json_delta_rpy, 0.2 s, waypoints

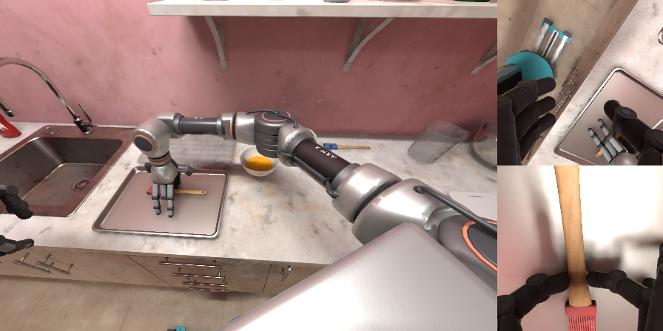R 572 58 80, -7 4 -100, -88 47 9, 15, tips 0 -19 129, 23 89 140, 0 14 131, -23 79 144. L 430 301 288, 0 0 -100, 100 0 0, 53, tips 0 36 145, 23 -35 146, 0 -35 146, -23 -35 146. Base. Head -24 46. Camera 123 -33 603, 64 -28 -72, -41 -91 0

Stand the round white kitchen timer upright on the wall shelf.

{"right": {"position": {"x": 0.1, "y": -0.1, "z": -0.4}, "rotation": {"roll": -0.2, "pitch": -0.2, "yaw": 0.0}, "grip": 0.01, "thumb": {"thumb_x": 0.0, "thumb_y": 4.6, "thumb_z": -2.5}, "index": {"index_x": 0.0, "index_y": -0.3, "index_z": 0.1}, "middle": {"middle_x": 0.0, "middle_y": -5.4, "middle_z": -2.4}, "ring": {"ring_x": 0.0, "ring_y": -0.9, "ring_z": 0.4}}, "left": {"position": {"x": 0.1, "y": -0.1, "z": 0.0}, "grip": 0.43, "thumb": {"thumb_x": 0.0, "thumb_y": 0.5, "thumb_z": 0.1}, "index": {"index_x": 0.0, "index_y": 0.4, "index_z": 0.1}, "middle": {"middle_x": 0.0, "middle_y": -0.6, "middle_z": 0.1}, "ring": {"ring_x": 0.0, "ring_y": 0.1, "ring_z": 0.3}}, "base": {"forward": -0.1, "left": -0.2, "turn_left": 0.0}, "head": {"pan": 0.1, "tilt": -0.1}}
